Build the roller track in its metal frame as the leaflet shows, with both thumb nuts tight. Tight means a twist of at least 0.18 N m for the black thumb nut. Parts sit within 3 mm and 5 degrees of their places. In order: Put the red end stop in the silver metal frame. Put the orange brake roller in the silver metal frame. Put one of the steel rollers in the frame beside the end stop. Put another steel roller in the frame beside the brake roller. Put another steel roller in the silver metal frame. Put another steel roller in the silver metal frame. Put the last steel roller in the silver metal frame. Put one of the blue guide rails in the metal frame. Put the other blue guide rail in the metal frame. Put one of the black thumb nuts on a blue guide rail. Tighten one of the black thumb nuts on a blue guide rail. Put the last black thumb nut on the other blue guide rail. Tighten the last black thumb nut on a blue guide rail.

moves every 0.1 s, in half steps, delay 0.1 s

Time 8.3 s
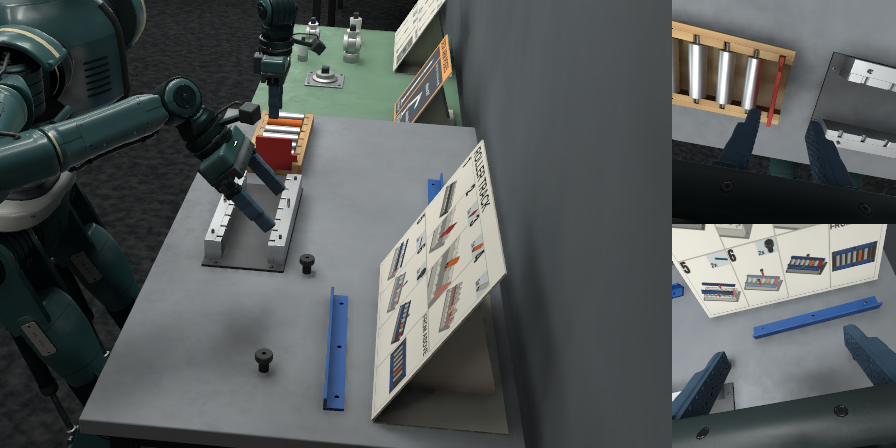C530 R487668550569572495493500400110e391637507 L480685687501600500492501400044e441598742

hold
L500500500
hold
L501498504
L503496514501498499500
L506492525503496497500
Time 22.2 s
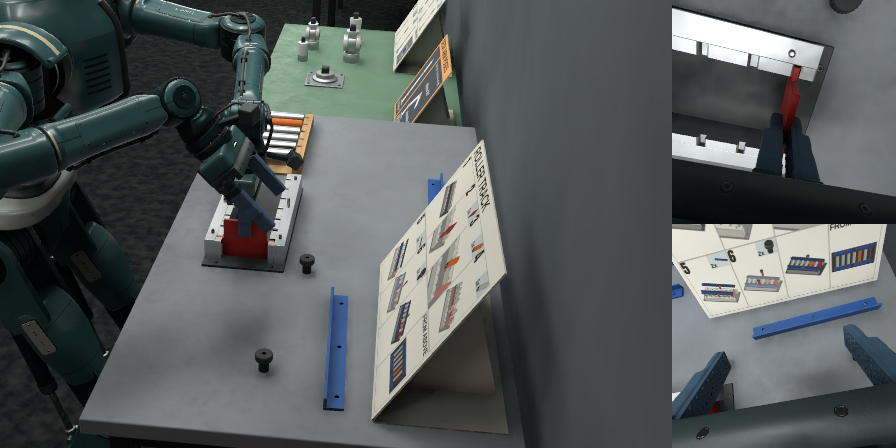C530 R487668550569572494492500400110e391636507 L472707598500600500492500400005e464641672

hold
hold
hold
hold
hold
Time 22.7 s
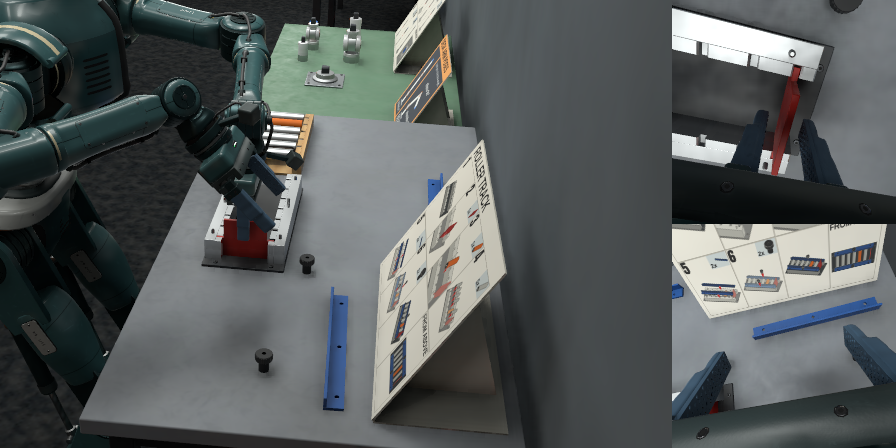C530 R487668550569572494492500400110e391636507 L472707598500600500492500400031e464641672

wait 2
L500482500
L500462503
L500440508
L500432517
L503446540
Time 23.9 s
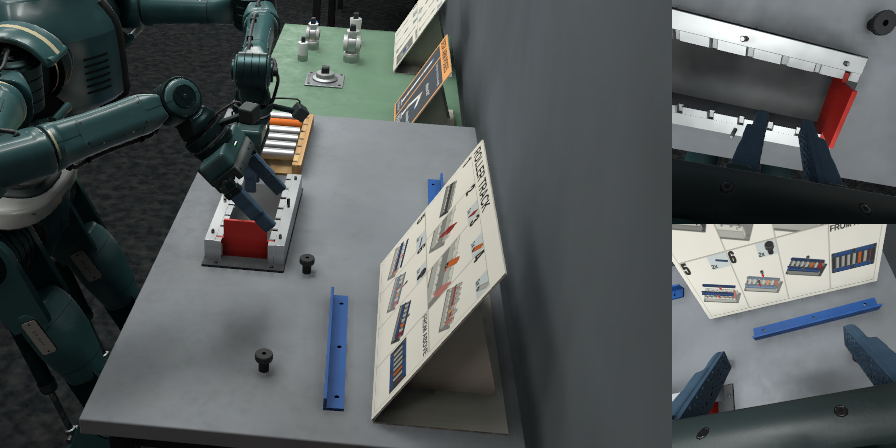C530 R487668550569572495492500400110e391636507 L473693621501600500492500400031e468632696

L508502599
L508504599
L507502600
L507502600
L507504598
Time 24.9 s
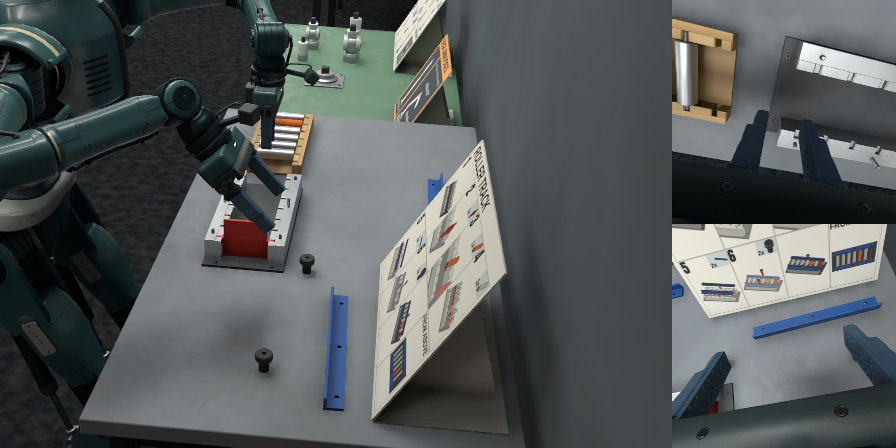C530 R487668550569572495492500400110e391637507 L477695672500600500492500400031e454634744

L508504599
R500500500 L507504595e440498562
L508504596
L508502599
L508502599
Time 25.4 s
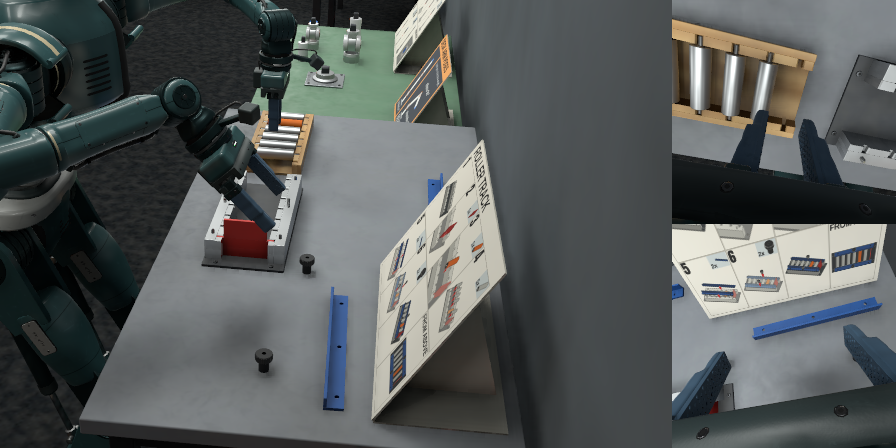C530 R487668550569572495493500400110e391636507 L480696698500600500492500400031e437634760

L508502599
L507504598
L507506598
L507504598e446498525
L507504598
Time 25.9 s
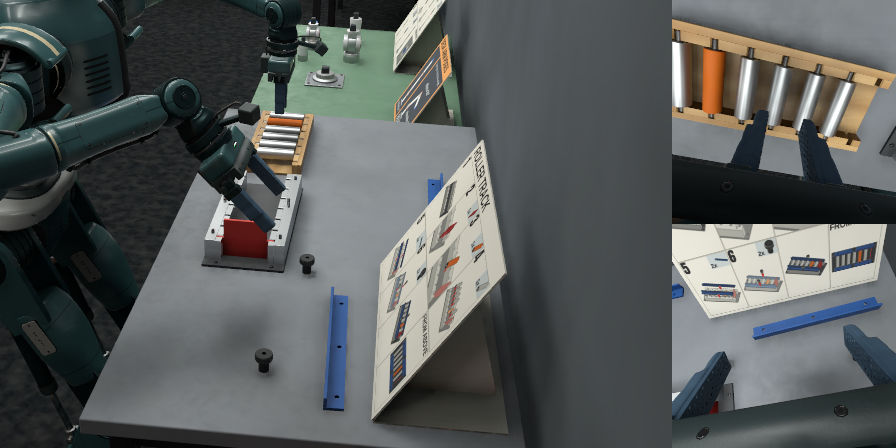C530 R487668550569572495492500400110e391636507 L482697724500600500492500400031e422636769

L507508592
L505518585
L504532558
L503544528
L500542508
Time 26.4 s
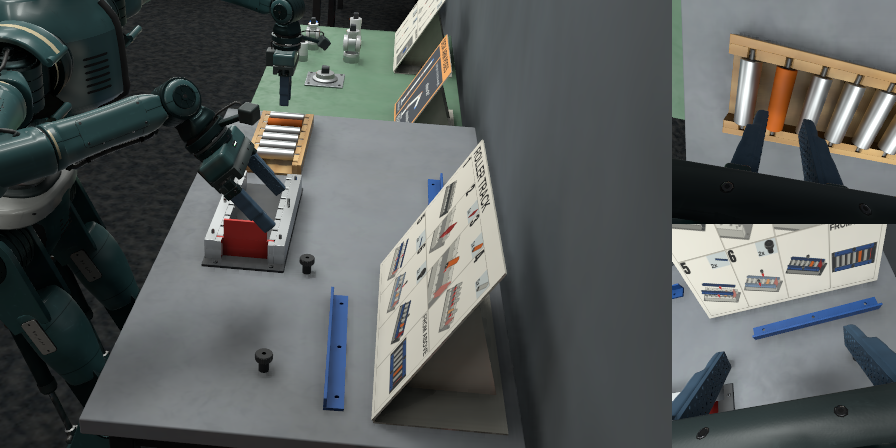C530 R487668550569572494492500400110e391636507 L483703741500600500492500400031e415637772

L501532501
L500516500
hold
hold
L501500499
Re503512500 Le499512501
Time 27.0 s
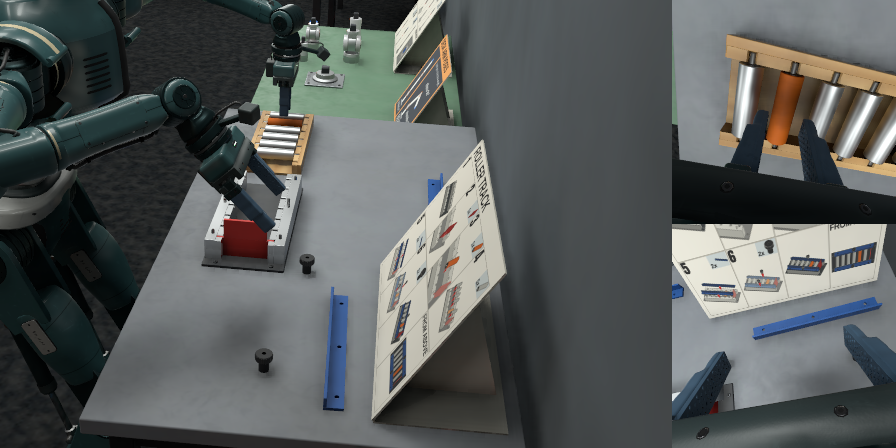C530 R487668550569572494492500400110e391636507 L483707742500600500492500400031e415638772

L500506500
L500512500
L500522500
L500532500
L500532500
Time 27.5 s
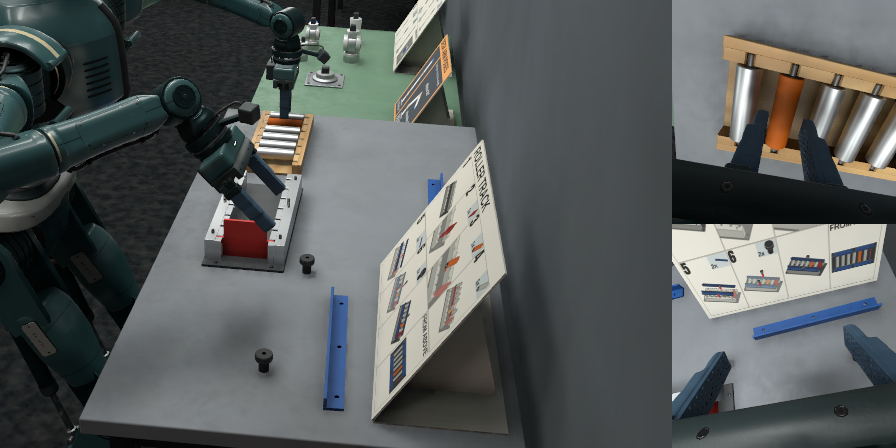C530 R487668550569572494492500400110e391637507 L483710742500600500492500400031e416640772

L500526500
L500518500
L500514500
hold
hold
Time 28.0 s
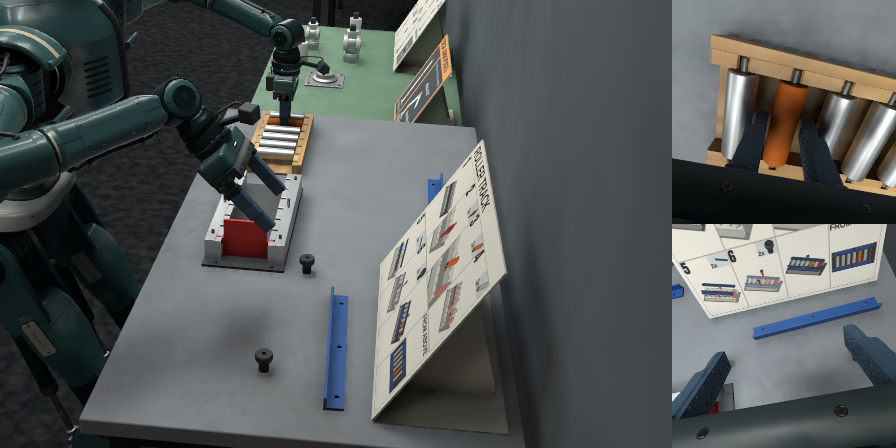C530 R487668550569572494492500400110e391637507 L483716742500600500492500400031e417641771

hold
L500498500500500500480
hold
L500500500
hold
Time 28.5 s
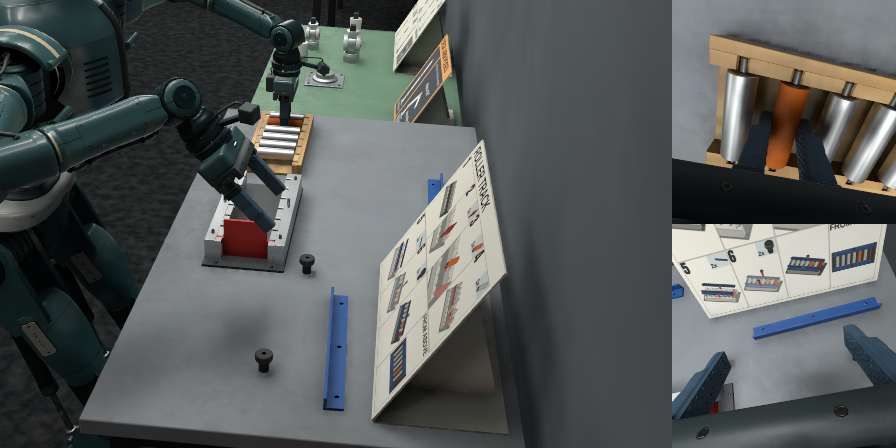C530 R487668550569572494492500400110e391637507 L483716742500600500492500400024e417641771

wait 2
L500482500
L499462499
L499436496
L497426486
L497436463
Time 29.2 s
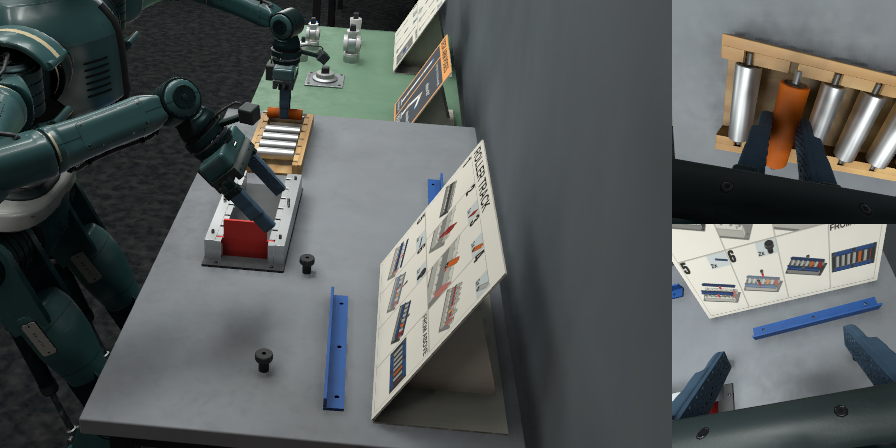C530 R487668550569572494492500400110e391637507 L483705740501600500492500400024e415639772

L497462441
L496484419
L493494408e544494485
L493500402
L493500400
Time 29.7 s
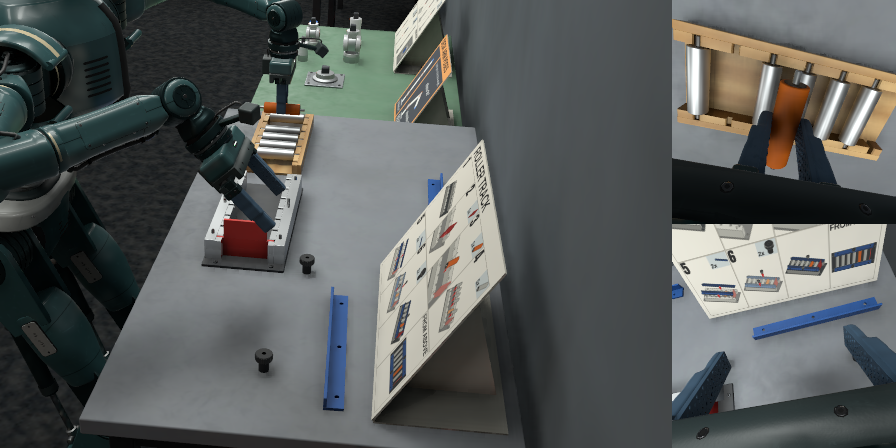C530 R487668550569572494492500400110e391637507 L481699720500600501493501400024e424638768

L493502400
L492500401e561498465
L492498401
L492498401
L491500402
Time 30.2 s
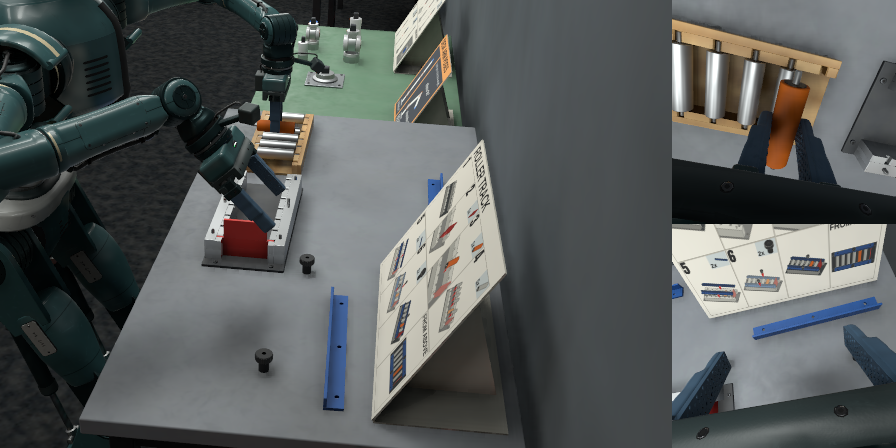C530 R487668550569572494492500400110e391637507 L479699694500600501493501400024e440638758

L492500404e563498444
L492498404
L495498404
L493500402
L493500402e551498421
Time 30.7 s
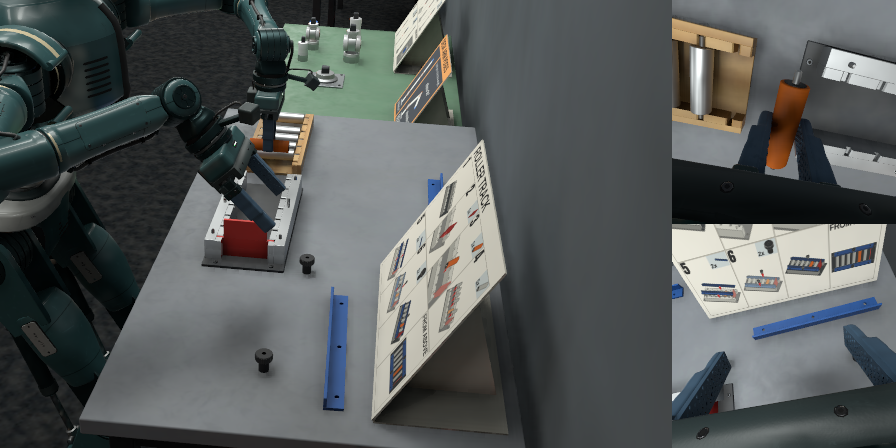C530 R487668550569572494492500400110e391637507 L477699669500600501493501400024e456639740

L492500401
L492500401
L492500404
L493500402
L493500402e523500410
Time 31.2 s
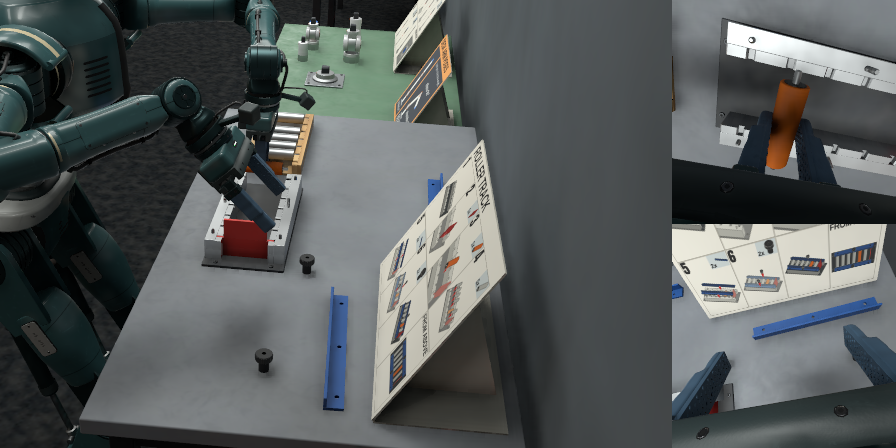C530 R487668550569572494492499400110e391637507 L475699643500600501493501400024e466639718

L492502401
L492504401
L492508407
L496520434
L497532463
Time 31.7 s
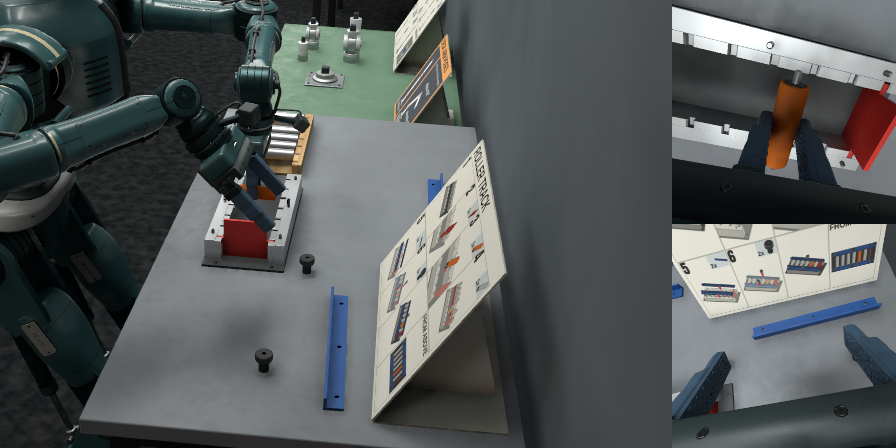C530 R487668550569572494492500400110e391637507 L473702620500600501492501400024e468641694

L501534487
L500528497
L500516500
L500506500
hold
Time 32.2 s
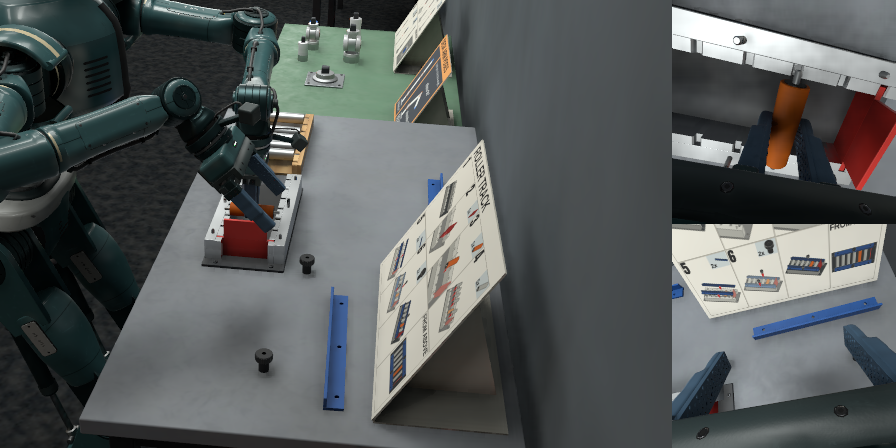C530 R487668550569572494492500400110e391637507 L473708618500600500492500400024e468644693

L501500501
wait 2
L500502500e500494500
L500504500
L500506500
L500508500
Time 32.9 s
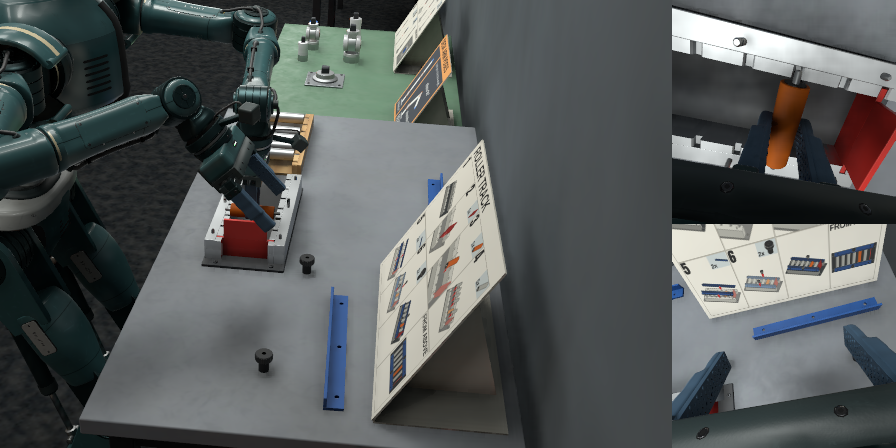C530 R487668550569572494492500400110e391637507 L473708618500600500493500400024e468644693

L500508500
L500508500
L500508500
L500508500
L500508500
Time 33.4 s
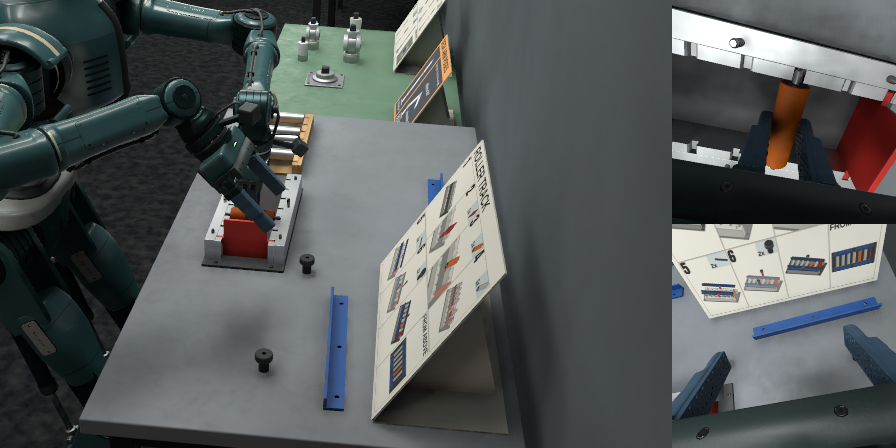C530 R487668550569572494492500400110e391637507 L473711618500600500492500400024e468645693

L500508500
L500498500
hold
hold
hold
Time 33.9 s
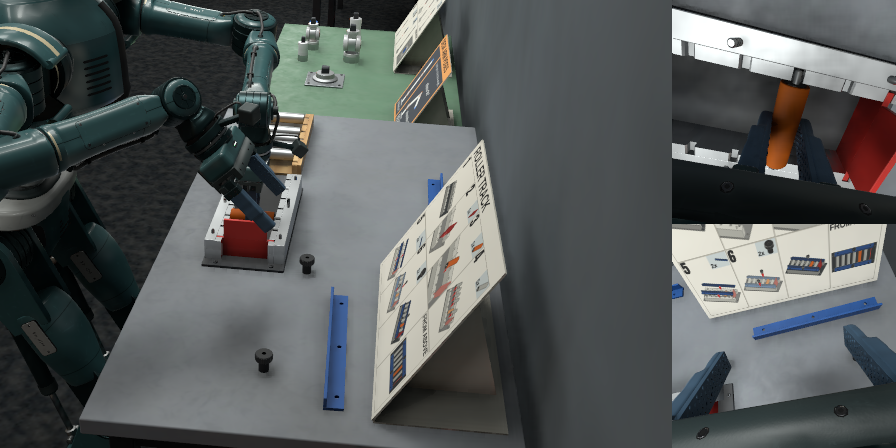C530 R487668550569572494492500400110e391637507 L473711618500600500492500400024e468645692

hold
hold
L500500503
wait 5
L500502500
hold
L500504500
hold
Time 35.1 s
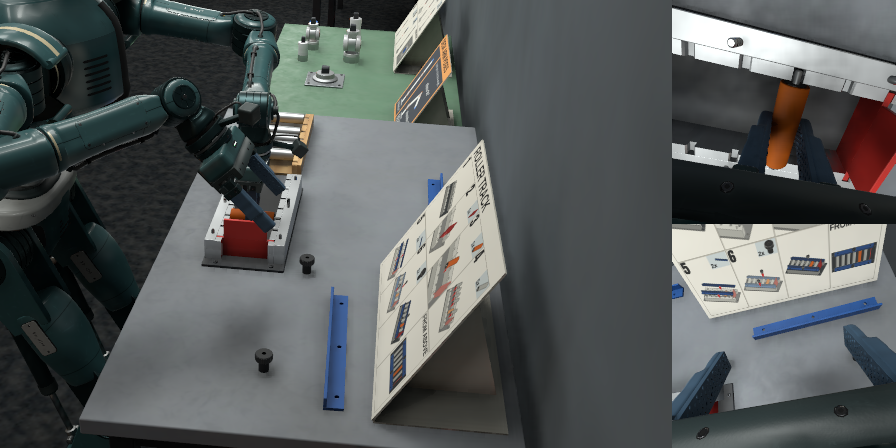C530 R487668550569572494492500400110e391637507 L473711618500600500493500400024e468646692

L499504501
L500502500
hold
hold
hold
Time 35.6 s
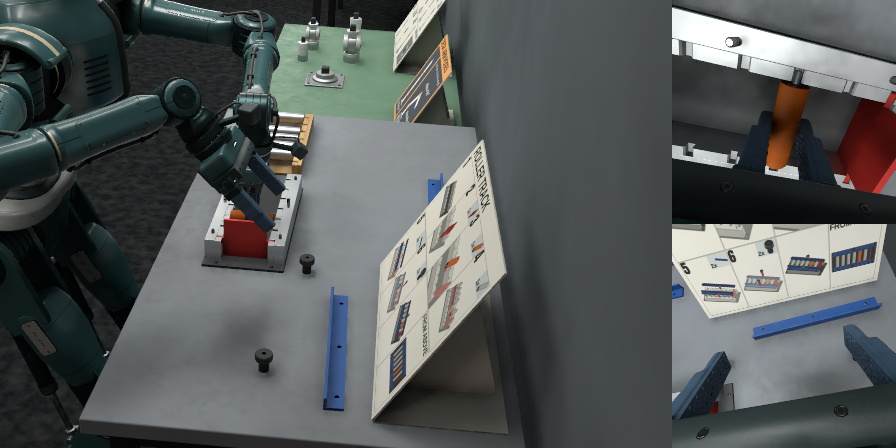C530 R487668550569572494492500400110e391637507 L473712618500600500493500400024e468646692

hold
L500500500500500500514
L500500500500500500508
hold
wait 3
L500482500
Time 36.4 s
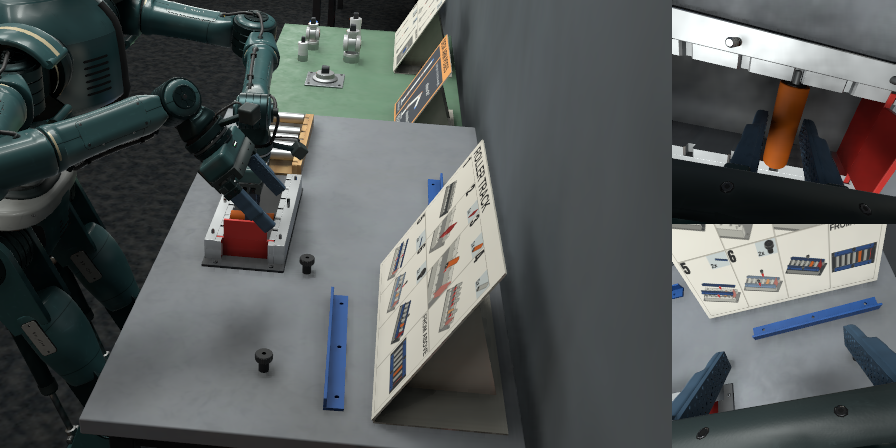C530 R487668550569572494492500400110e391637507 L473712618500600500493500400032e468646692

L500462503
L500440508
L501432518
L505446542
L505470568
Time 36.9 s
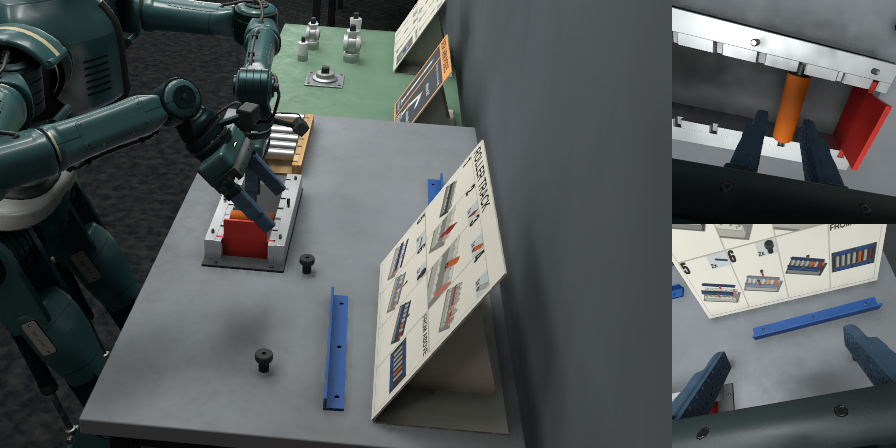C530 R487668550569572495492500400110e391637507 L474698622500600500493500400032e468640697

L507490589e495486586
L508500596
L507502600
L505502599
L507502600
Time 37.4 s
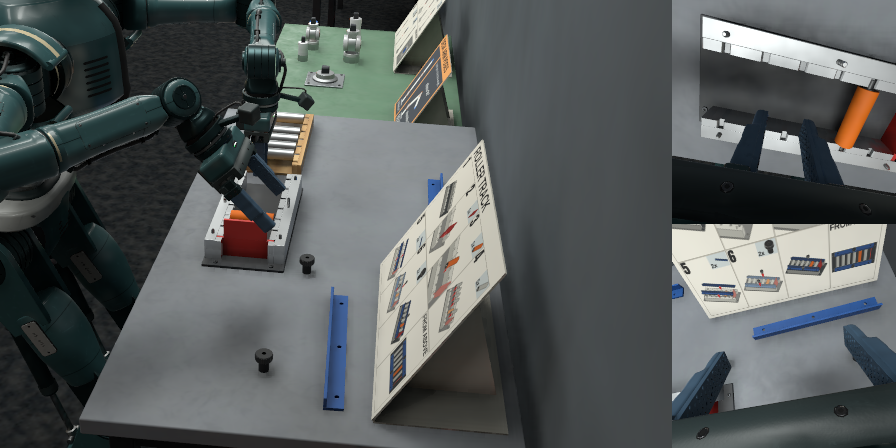C530 R487668550569572495493500400110e391637507 L475697647500600500493500400032e465638722

L508500599
L508500599e459494586
L508502599
L508502599
L507502598
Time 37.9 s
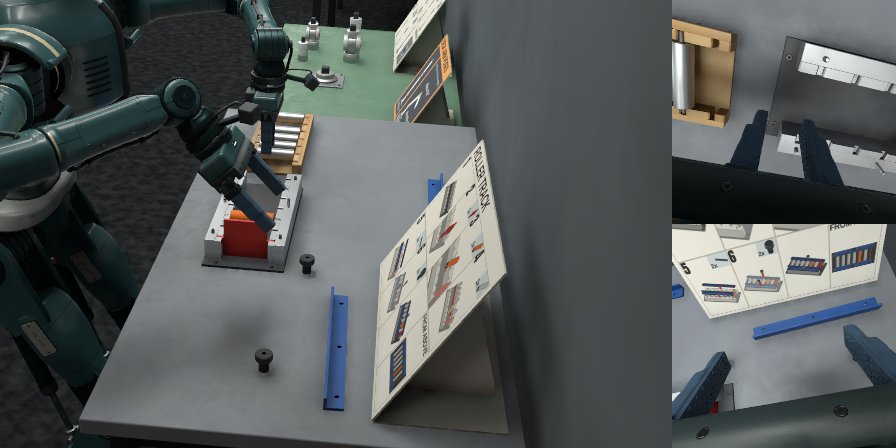C530 R487668550569572495493500400110e391637507 L478698673500600500492500400032e453638744

L507502598
L505502596e439494563
L508510591
L508520579
L505536554
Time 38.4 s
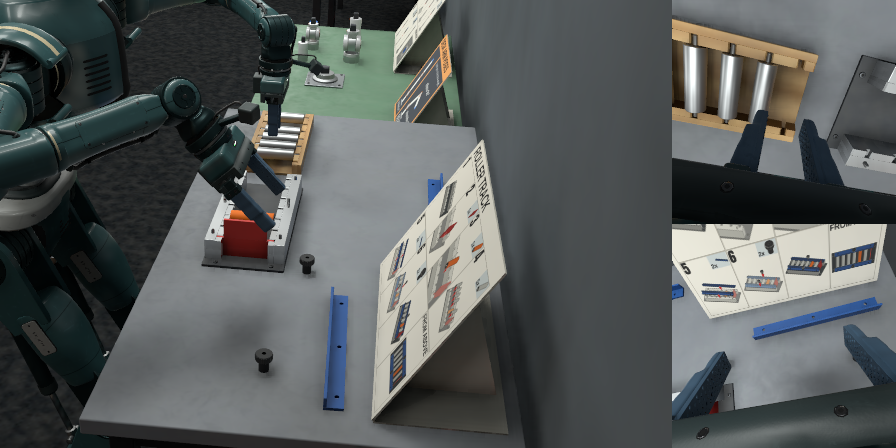C530 R487668550569572495492500400110e391636507 L479700697500600500492500400032e438638759

L503546525
L500546506
L500536500
L500526500
L500522500
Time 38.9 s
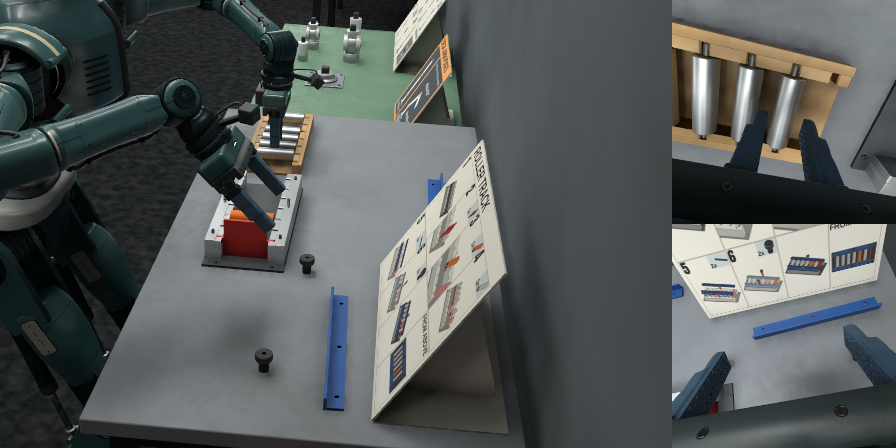C530 R487668550569572494492500400110e391636507 L480710700500600500492500400032e437642760

L501520499
L501520499
L500522500
L500520500
L500512500
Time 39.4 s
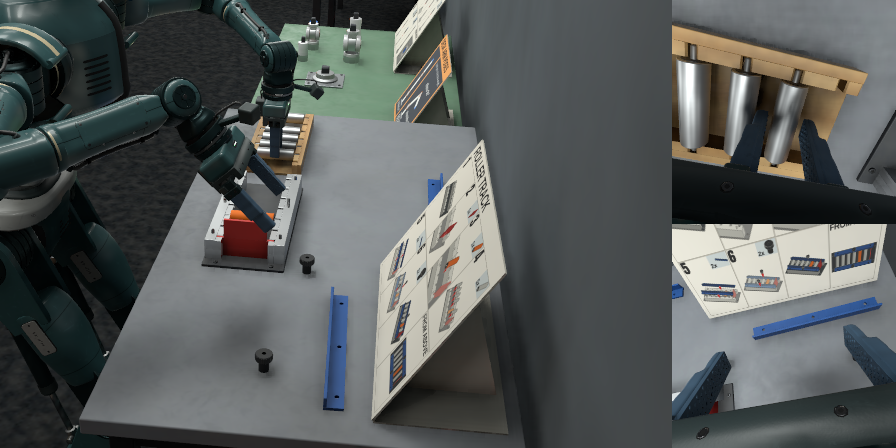C530 R487668550569572494492500400110e391637507 L480715700500600500493500400032e438644760

hold
hold
L500500500500500500479
hold
hold
hold
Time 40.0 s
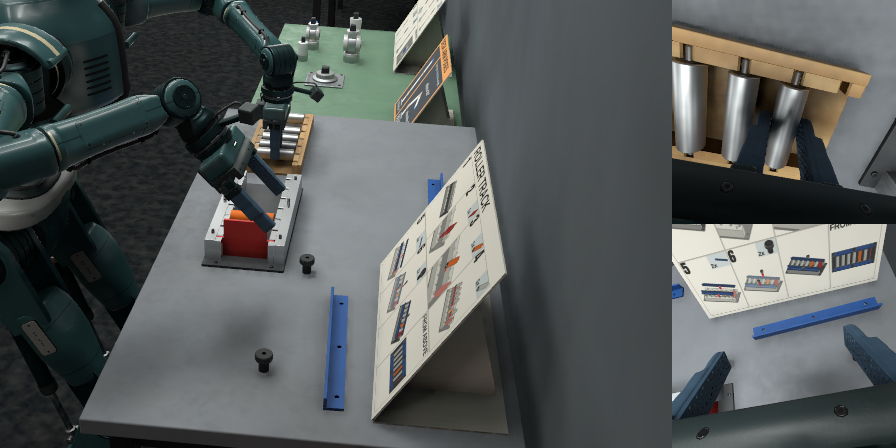C530 R487668550569572494492500400110e391636507 L480716700500600500493500400024e438644760

hold
hold
L499482501
L500460500
L500436497e499470504
L499424487
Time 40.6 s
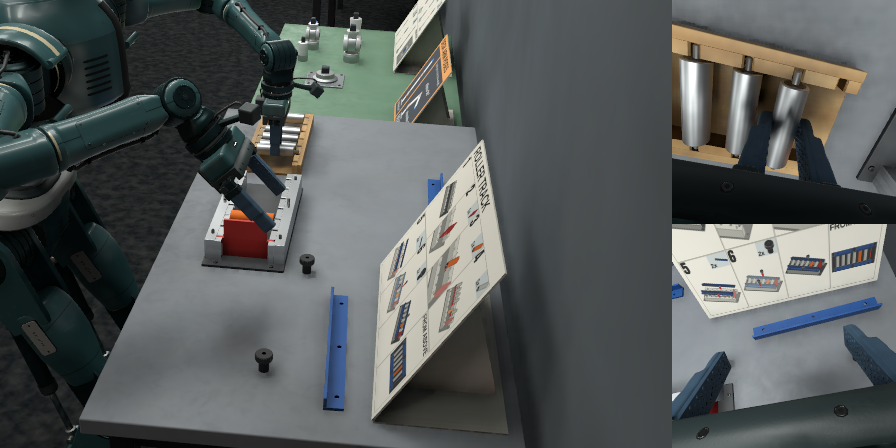C530 R487668550569572494492500400110e391637507 L480710700500600500493500400024e437641760

L497436463
L495460438
L493482417
L492496407
L492500401
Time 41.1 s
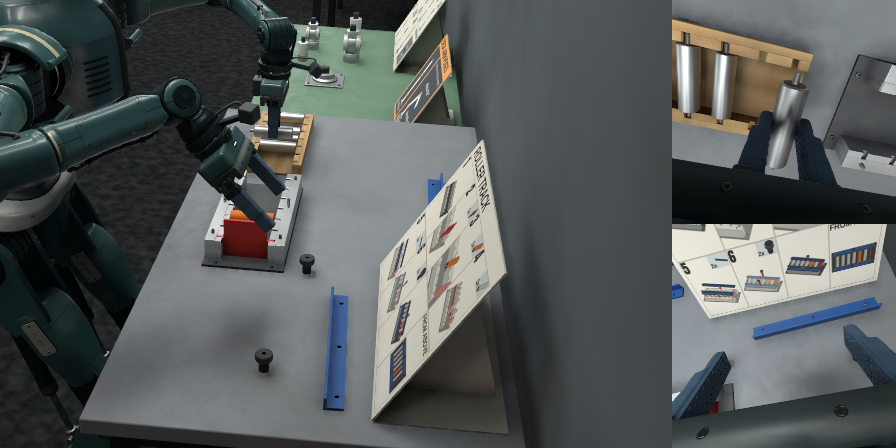C530 R487668550569572494492500400110e391637507 L479699686500600501492501400024e447638751

L493500400
L495500401
L495502401e550500420
L495500401
L493500402
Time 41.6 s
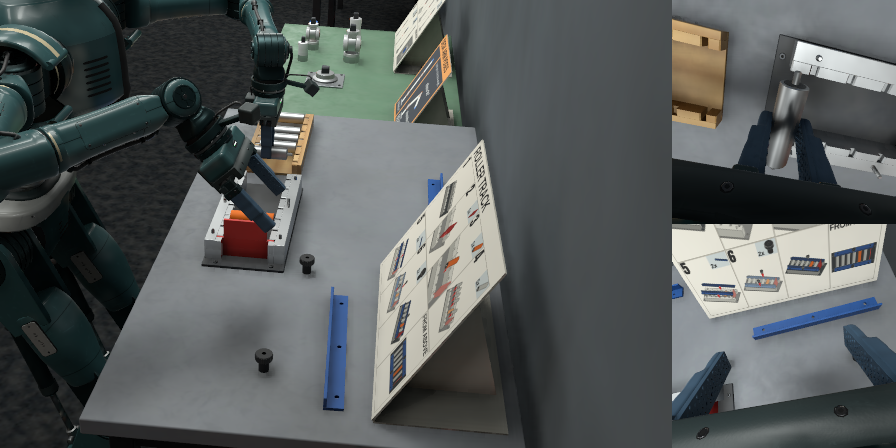C530 R487668550569572494492499400110e391636507 L477699660500600501493501400024e461639731

L493500402
L493498402e529496410
L492498401
L491498402
L492498401
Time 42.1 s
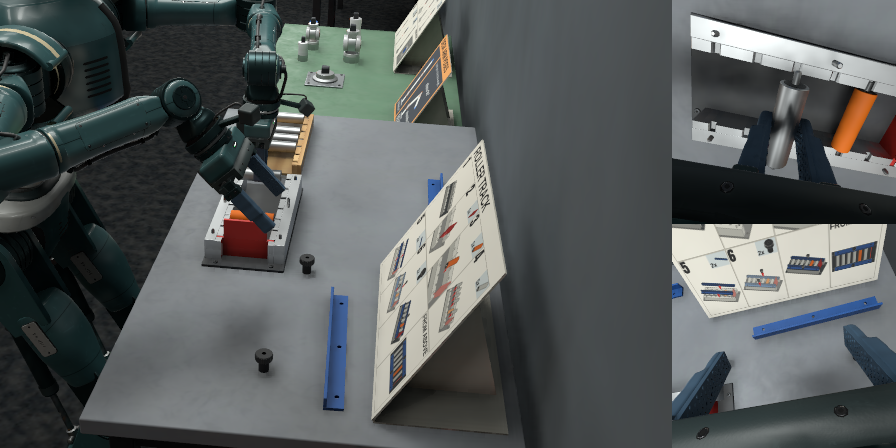C530 R487668550569572494492500400110e391637507 L475699634500600501493501400024e468639706

L492502404
L493504402
L493510408
L493524436
L497536469e493512470
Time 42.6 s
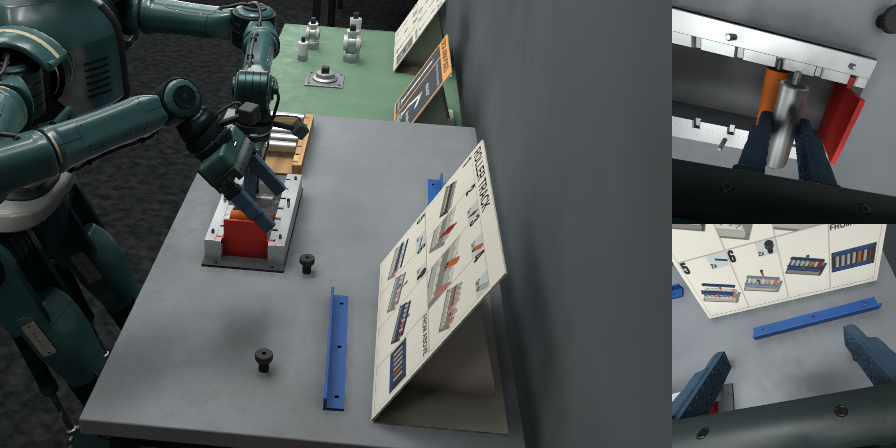C530 R487668550569572494492500400110e391637507 L473701610500600501493501400024e467642684

L500538492
L501530499
L500520500
hold
hold
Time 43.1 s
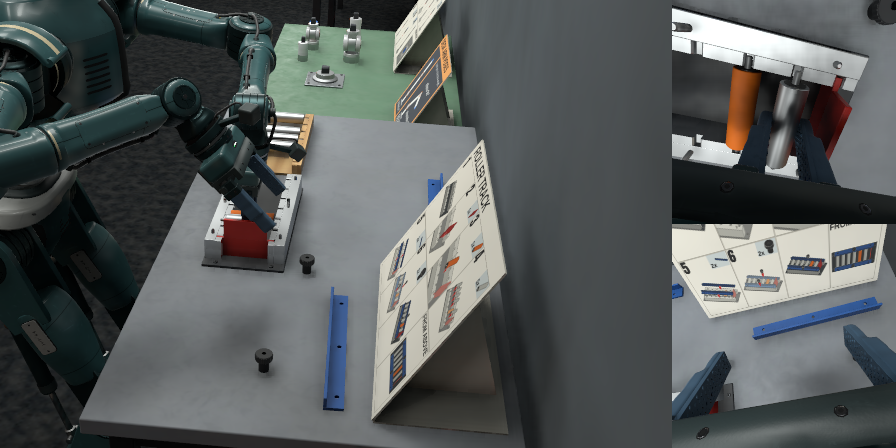C530 R487668550569572494492500400110e391636507 L472708608500600500492500400024e466645682

hold
L500500500
L500506500
L500510500
L500510500
L500510500
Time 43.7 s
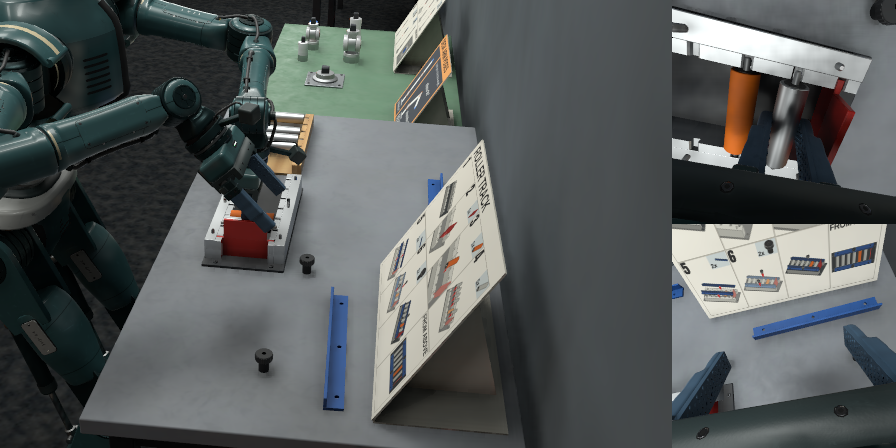C530 R487668550569572494492500400110e391636507 L473710608500600500493500400024e466645682

L500510500
L500508500
hold
hold
hold
L499500501500500500515
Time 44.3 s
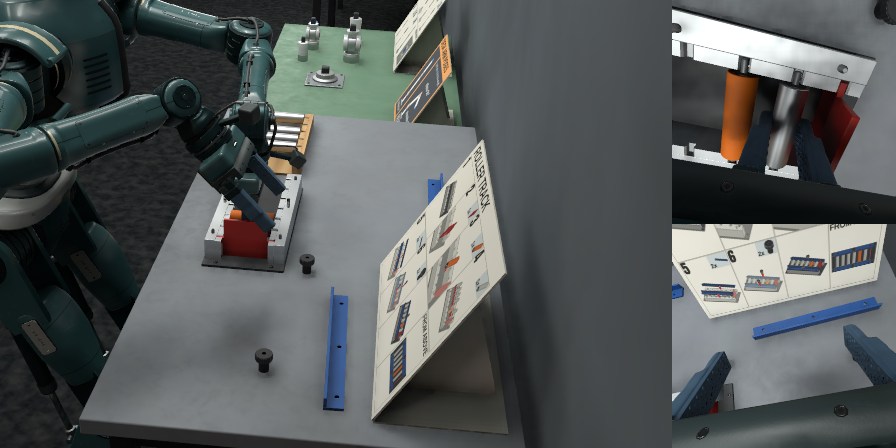C530 R487668550569572494492500400110e391636507 L473711608500600500493500400024e466646682

L499500501500500500508
hold
hold
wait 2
L500482500
L501460501
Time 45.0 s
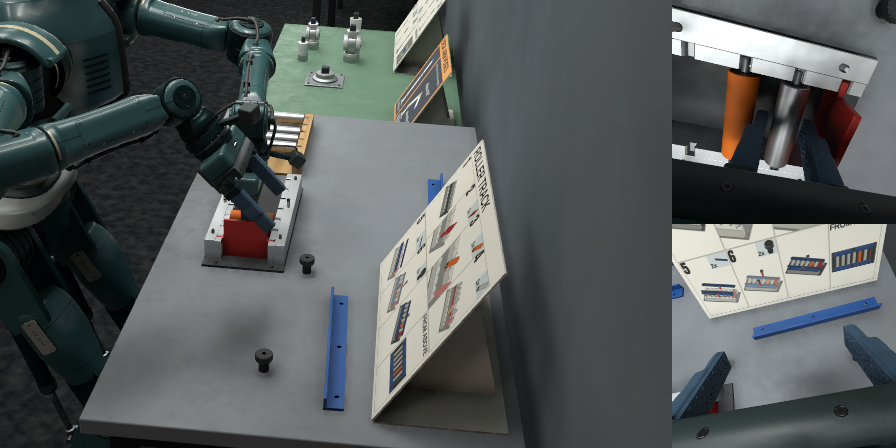C530 R487668550569572494492500400110e391636507 L472711608500600500493500400032e466646682

L503440509
L501434521
L503450548
L507472572e510478572
L508492591
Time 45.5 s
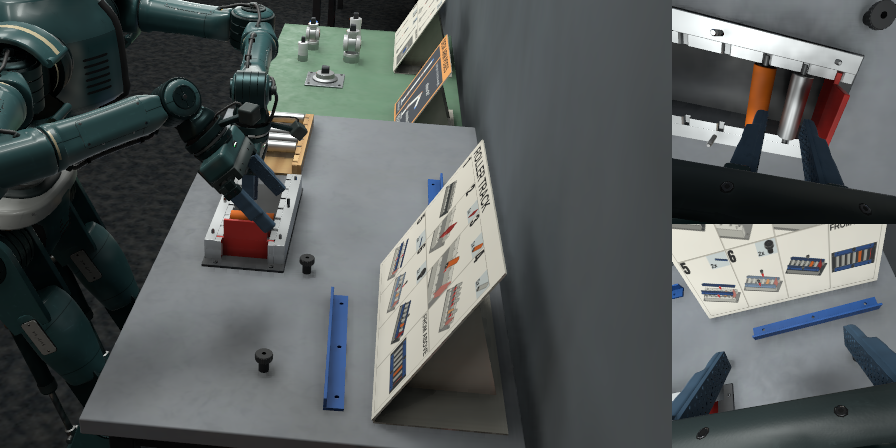C530 R487668550569572495493500400110e391637507 L473698615500600500493500400032e468639692

L507498598
L507500598
L507502600
L507502600
L507502603e474492596
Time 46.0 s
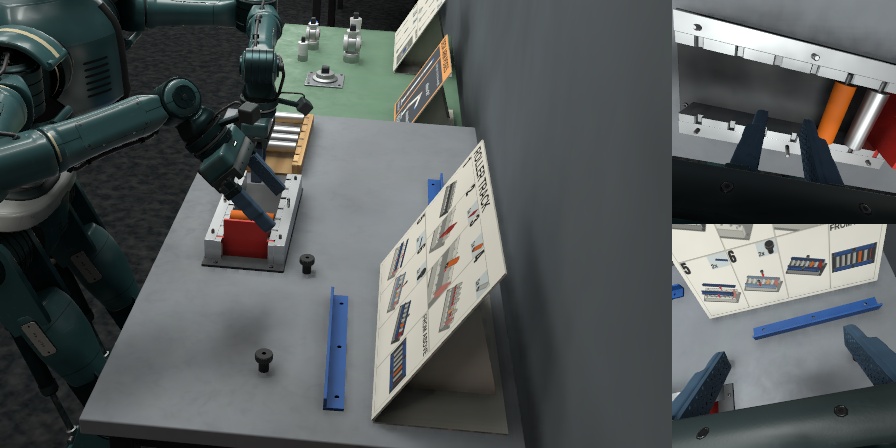C530 R487668550569572495493500400110e391637507 L475697640500600500493500400032e466639717

L507502603
L507502600
L507502600
L508500599
L509498600
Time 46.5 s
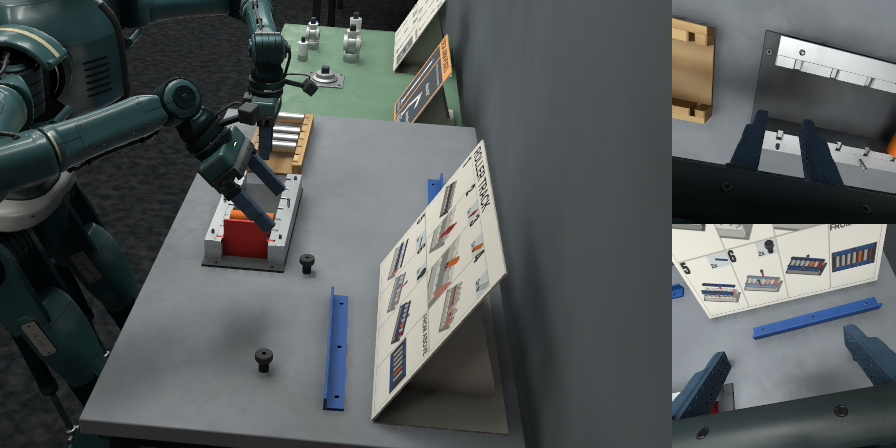C530 R487668550569572495493500400110e391637507 L477697666500600500493500400032e456638741

L508500602e442494575
L508500602
L507500600
L508502602
L508504596
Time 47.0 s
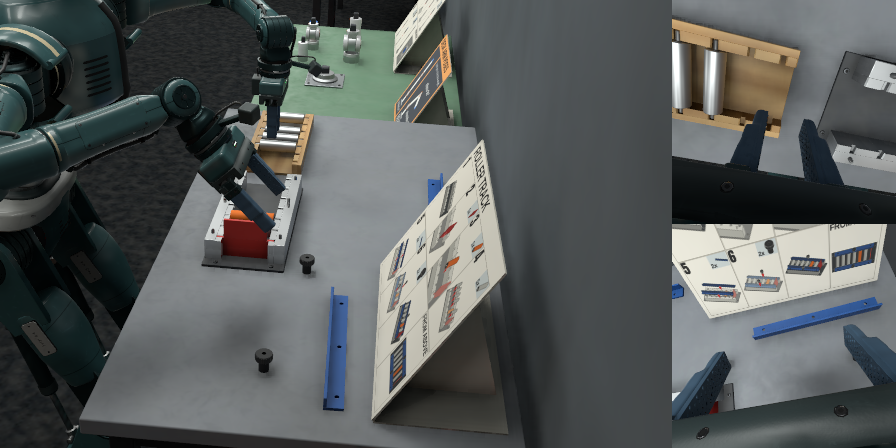C530 R487668550569572495493500400110e391637507 L479697693500600500492500400032e439638759

L508516585
L505530568
L503548542
L501556518e493508504
L499552504
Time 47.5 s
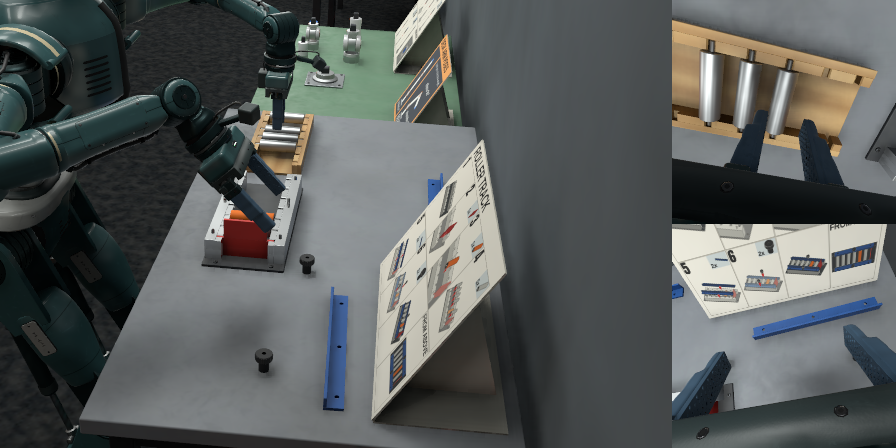C530 R487668550569572494492500400110e391637507 L480705710500600500492500400032e430640765

L500538500
L500528500
L500522500
L499520499
L500518500
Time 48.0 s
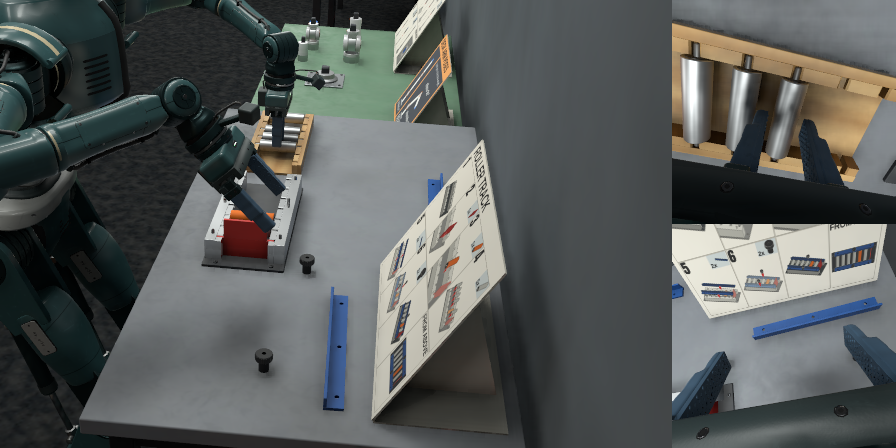C530 R487668550569572494492500400110e391636507 L480714710500600500493500400032e431642764

L500512500
hold
hold
L500500500500500500479
hold
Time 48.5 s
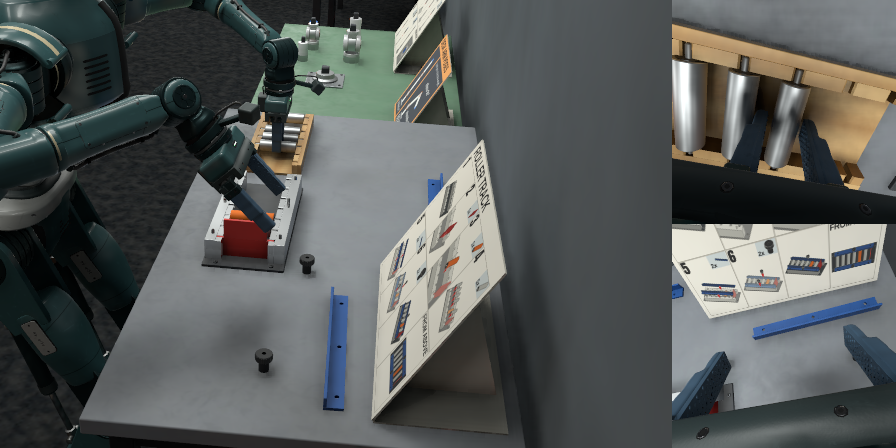C530 R487668550569572494492500400110e391636507 L480716710500600500493500400032e431643764

L500500500
hold
hold
hold
L499482499
L500460497
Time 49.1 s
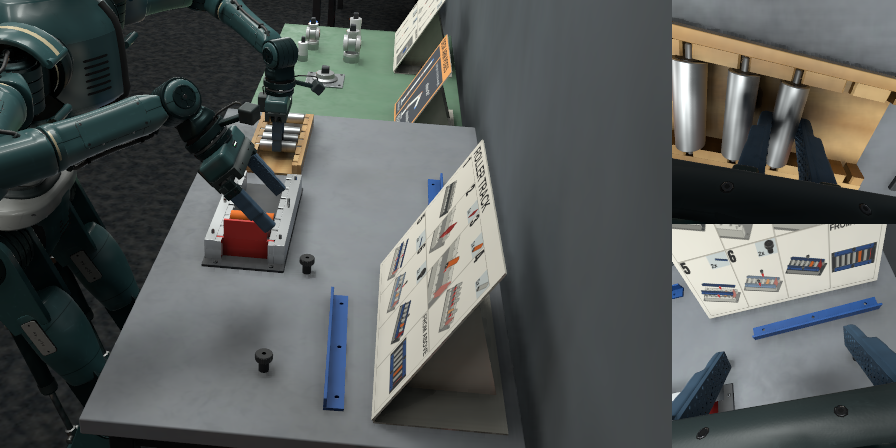C530 R487668550569572494492500400110e391636507 L480713710500600500493500400024e431643764

L500436494
L500424489
L497438466500500500500
L497462441e537486478
L495482418
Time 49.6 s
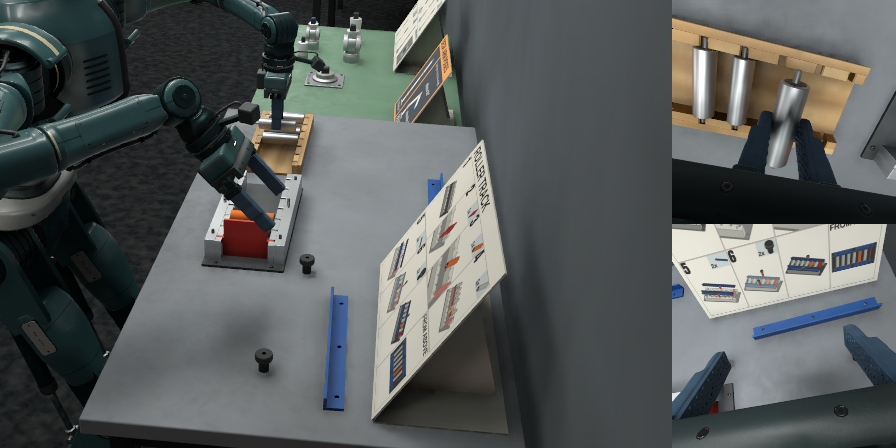C530 R487668550569572494492499400110e391636507 L480700703501600500493500400024e434639763

L492494407
L492500404
L493500402e564500440
L492500401
L493498402
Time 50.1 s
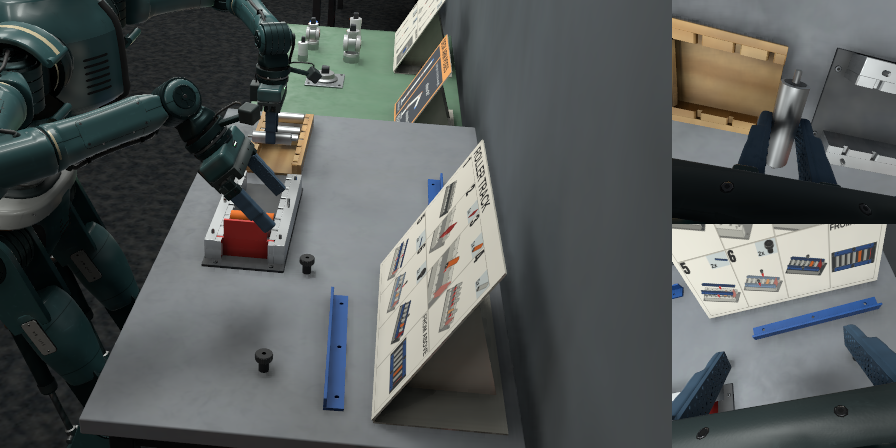C530 R487668550569572494492500400110e391636507 L478699679500600501493501400024e450639748

L492498401
L492498401e551498421
L495500401
L496500402
L495500401
